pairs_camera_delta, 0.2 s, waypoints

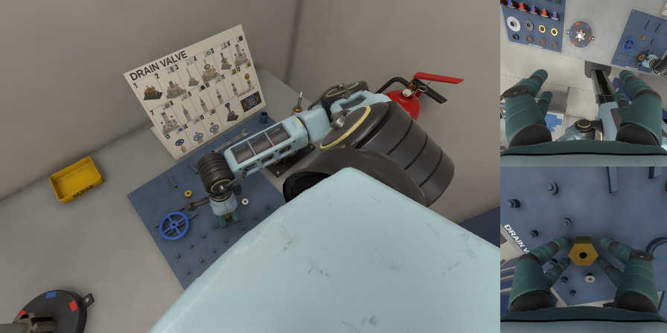R -72 132 677, 0 53 85, -39 -78 49, 44, tips 19 -30 131, 19 30 131, -19 30 131, -19 -30 131. L -417 88 48, 0 53 85, 61 -67 42, 100, tips 19 58 131, 19 -58 131, -19 -58 131, -19 58 131. Base. Head -52 58. Camera 668, 0 -53 -85

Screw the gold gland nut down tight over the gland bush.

R: position x=+0 y=+1 z=+1 rotation rx=+0.0 ry=-0.1 rz=+0.1 grip=+1 thumb thumb_x=+0 thumb_y=+0 thumb_z=+0 index index_x=+0 index_y=+0 index_z=+0 middle middle_x=+0 middle_y=+0 middle_z=+0 ring ring_x=+0 ring_y=+1 ring_z=+0 | L: position x=+0 y=+0 z=+0 grip=-1 thumb thumb_x=+0 thumb_y=+0 thumb_z=+0 index index_x=+0 index_y=+0 index_z=+0 middle middle_x=+0 middle_y=+0 middle_z=+0 ring ring_x=+0 ring_y=+0 ring_z=+0
